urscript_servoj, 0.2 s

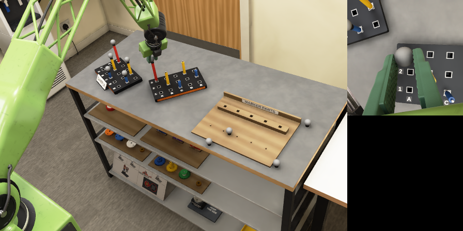R joints -13 58 95 66 24 -114, 939 302 140, 17 43 -89, 92 -38 -1, 22. Torso joints 816. Base. Camera 32 -697 1034, 51 53 -68, 61 -78 -15
servoj([-0.2330, 1.0106, 1.6567, 1.1492, 0.4269, -1.9970])
rq_move(200)
set_torso([0.816])
set_base([0.000, 0.000, 0.0000])

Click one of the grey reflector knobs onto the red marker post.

servoj([-0.2326, 1.0132, 1.6546, 1.1466, 0.4289, -1.9945])
rq_move(255)
